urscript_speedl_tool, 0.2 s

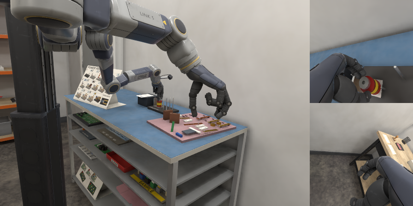R 151 171 576, 0 100 0, 100 0 0, 49, tips 15 14 125, 24 79 126, 6 78 125, -10 40 66, -21 40 60. L 46 345 1479, 1 100 2, -26 2 -97, 34, tips 15 -22 125, 23 -71 126, 7 -72 126, -10 -40 65, -21 -39 58. Base. Camera 428, 1 25 97, 100 -4 0

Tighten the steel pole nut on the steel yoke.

speedl(in_tool([0.000, 0.000, 0.000, 0.00, 0.00, 0.00]), a=5) # right
rq_move(124) # right
set_thumb([0.000, 0.000, 0.000]) # right
set_index([0.000, 0.000, 0.000]) # right
set_middle([0.000, 0.000, 0.000]) # right
set_ring([0.000, 0.000, 0.000]) # right
set_little([0.000, 0.000, 0.000]) # right
speedl(in_tool([0.000, 0.000, 0.000, 0.01, 0.01, -0.01]), a=5) # left
rq_move(167) # left
set_thumb([-0.001, -0.012, 0.000]) # left
set_index([0.000, 0.015, 0.000]) # left
set_middle([0.000, 0.010, 0.000]) # left
set_ring([0.001, 0.002, 0.006]) # left
set_little([-0.002, -0.001, 0.006]) # left
set_base([0.000, 0.000, 0.00])
